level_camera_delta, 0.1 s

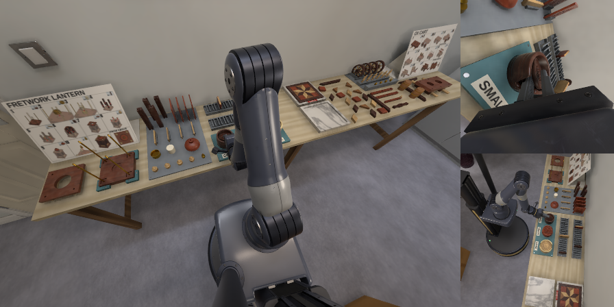R -21 615 482, -28 47 84, -15 -88 44, 17. Base. Head -12 57. Camera 1486, 0 84 54, 100 0 0

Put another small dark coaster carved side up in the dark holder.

R500500500486500495500 B500500500
